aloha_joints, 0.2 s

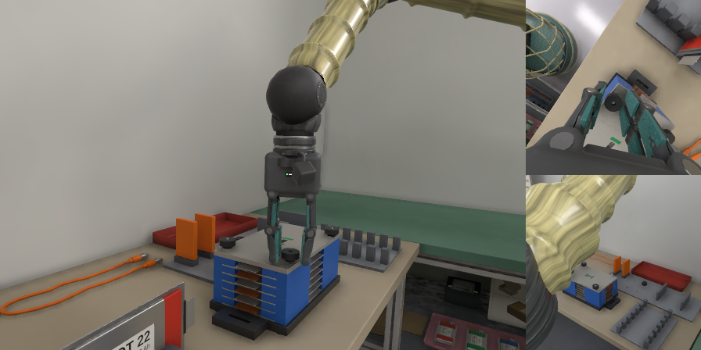R joints 111 8 47 98 -69 -50 -21, 694 88 951, -1 0 -100, 100 9 -1, 34. Torso joints 774. Base. Camera 596 612 1130, 27 -96 -13, -96 -27 3
[1.932, 0.134, 0.822, 1.710, -1.211, -0.873, -0.360, 0.30, 0.774, 0.000, 0.000, 0.000]

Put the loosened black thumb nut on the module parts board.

[1.932, 0.133, 0.822, 1.710, -1.210, -0.873, -0.360, 0.19, 0.774, 0.000, 0.000, -0.001]
